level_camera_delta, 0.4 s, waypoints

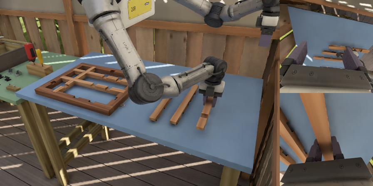R 284 555 816, 0 100 0, 90 0 -44, 27. L 520 318 923, 0 100 0, -47 0 -88, 94. Camera 1465, -2 52 86, 100 5 0

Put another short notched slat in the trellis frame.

R364488575500501500473 L500500500
